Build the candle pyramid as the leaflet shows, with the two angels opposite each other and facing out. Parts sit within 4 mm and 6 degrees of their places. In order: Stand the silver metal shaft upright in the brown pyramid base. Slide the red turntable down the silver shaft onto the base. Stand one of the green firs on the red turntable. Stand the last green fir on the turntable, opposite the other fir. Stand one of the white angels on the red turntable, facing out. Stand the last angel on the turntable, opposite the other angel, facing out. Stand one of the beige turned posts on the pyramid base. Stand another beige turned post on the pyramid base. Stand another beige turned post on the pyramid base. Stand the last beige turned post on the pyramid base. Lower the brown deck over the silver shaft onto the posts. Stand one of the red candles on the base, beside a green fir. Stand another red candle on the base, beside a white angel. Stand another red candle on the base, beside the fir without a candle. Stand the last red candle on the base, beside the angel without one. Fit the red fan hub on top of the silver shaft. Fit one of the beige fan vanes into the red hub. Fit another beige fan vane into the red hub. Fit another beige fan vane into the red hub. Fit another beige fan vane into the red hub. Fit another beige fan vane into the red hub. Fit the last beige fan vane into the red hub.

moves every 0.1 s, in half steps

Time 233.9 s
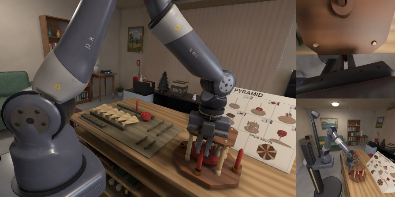C518 R548575351500600500593500463013e488458339

hold
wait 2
R498500500
R498504500498500500500
R498506498
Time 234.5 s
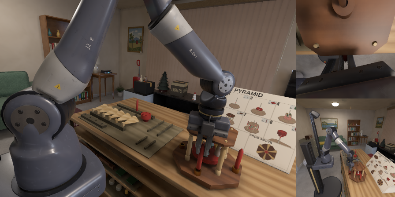C518 R548575351500600500593500463013e488458339

R500508498
R500510498
R498510500
R498508500
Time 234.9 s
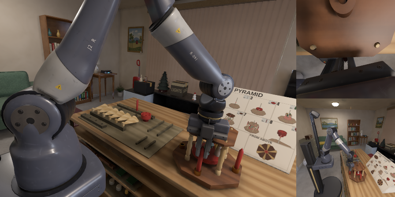C518 R548577351500600500593500463013e489459340

R498508500
R500508500
R500508500
R500508500
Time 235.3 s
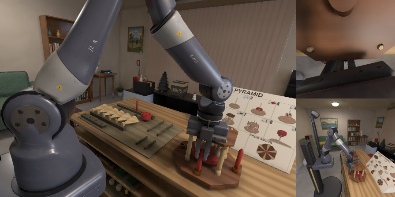C518 R548579351500600499593500463013e491460340

R498508500
R498506500
hold
hold
R498502498500500500516
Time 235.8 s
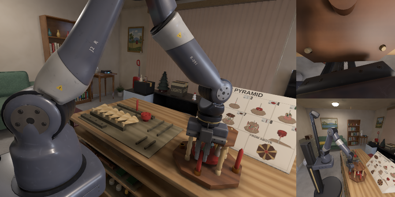C518 R548580351500600499593499463013e491460340

hold
hold
R500498500
R500494500
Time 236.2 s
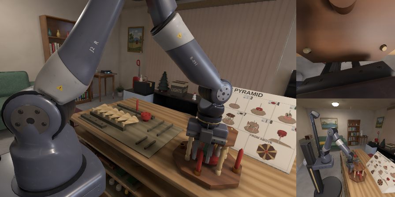C518 R548581351500600499593499463029e491460340

R500484500
R498474500
R498468500
R498458502
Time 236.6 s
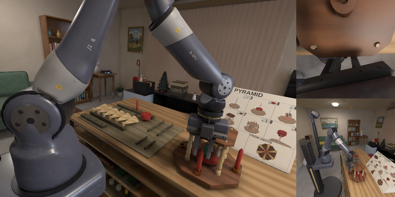C518 R548576351500600499593499463029e488458340

R496446501
R487436510
R471434524
R457446547500502500500
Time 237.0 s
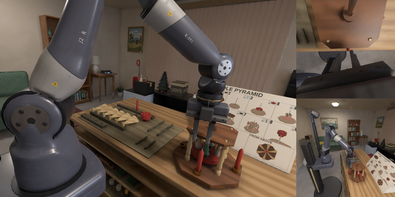C518 R545563354501600499593499463029e479453339

R448464570502506500500
R447482584502512500500
R446494590502516500500
R447502594504518499500
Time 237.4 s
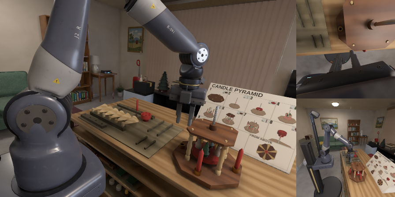C518 R533558371501600500589499455029e470450343

R451504592504518499500
R455506595504518499500
R459506597504520499500
R461506598506520499500
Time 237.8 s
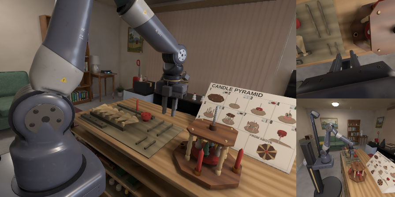C518 R523559392503600502582499443029e467451350

R463504600506520499500
R465504598504518499500
R467506598504518499500
R468506601504518499500
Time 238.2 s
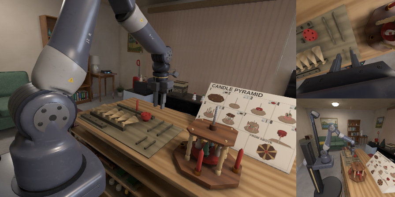C518 R515560414505600504573499432029e467453359

R468504601504520499500
R466504600504520499500
R467506598504518499500
R467506596504518497500
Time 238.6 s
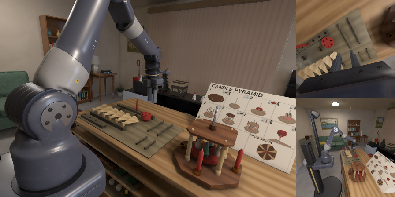C518 R509561433507600505564500423029e467459372

R465504596503518496500
R463504596502518498500
R463504596504518499500
R463504596504520497500
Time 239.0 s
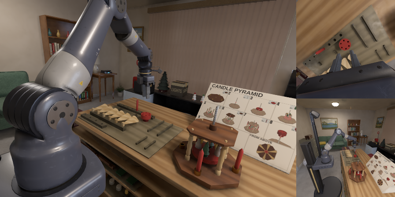C518 R500563458510599505551500414029e465467385

R462506592503518496500
R460510588502516498500
R463514580502512498500
R471516565502508498500
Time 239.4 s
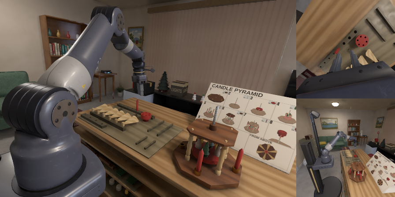C518 R492565478512599505540500408029e462479398

R480518548
R486516528
R492514517502500500500
R495512509
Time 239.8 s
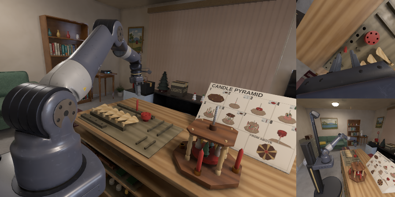C518 R488569486513599505538500407029e461486404

R497510504
R500508498
hold
hold
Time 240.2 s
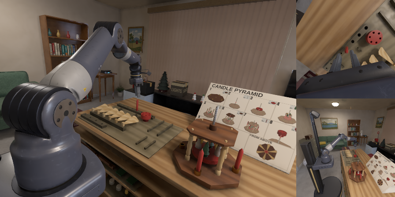C518 R488571487513599505538500407029e461487405

hold
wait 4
R501496494
hold
hold
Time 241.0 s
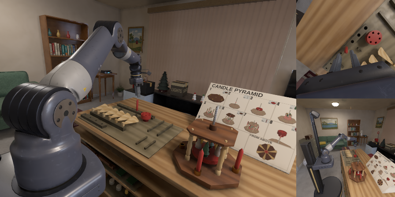C518 R488570486513599506538500407029e461487405

hold
R501516496
R501534496
R501542496
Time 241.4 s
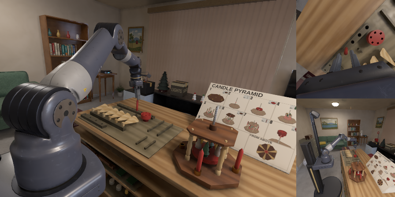C518 R488576486513599505538500407029e461488406

R501540496
R501534496
R501526496
R501518496
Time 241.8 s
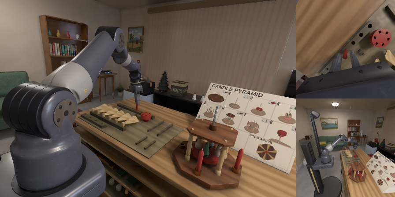C518 R488583486513599505538500407029e461491407

R500512498
R500506498
hold
hold
hold
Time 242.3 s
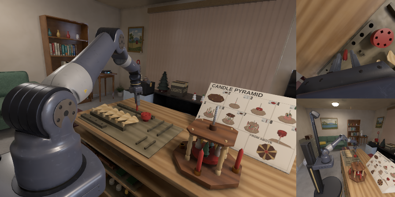C518 R488584486513599506538500407029e462492408

R500498498500500500480
hold
hold
hold
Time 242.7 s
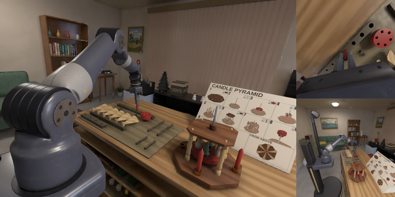C518 R488585486513599505538500407013e462492408

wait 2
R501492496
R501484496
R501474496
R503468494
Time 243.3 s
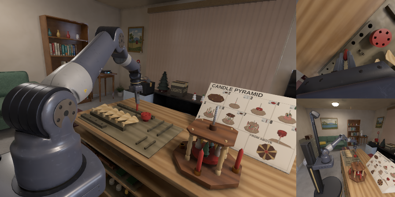C518 R488582486513599506538500407013e461491407

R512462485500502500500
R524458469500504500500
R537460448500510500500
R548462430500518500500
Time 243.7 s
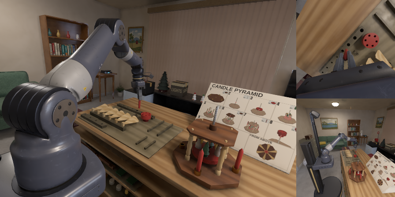C518 R493574480513599505534500406014e463484402

R553468416500524500500
R555472408500528500500
R553480404500530500500
R551484404500532500500
